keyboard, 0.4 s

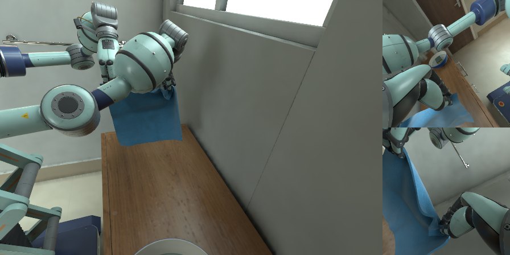R -57 266 690, 26 95 16, -53 0 85, 0, tips 15 38 125, 22 51 126, 3 49 127, -12 47 121. L -247 251 618, 0 100 1, -38 -1 92, 0, tips 16 -39 124, 21 -50 126, 3 -50 127, -12 -47 122. Camera 548, 6 53 84, 99 -11 0

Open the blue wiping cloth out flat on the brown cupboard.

R> a11 f6 w22 i1 q2 l2 L> a10 f1 w23
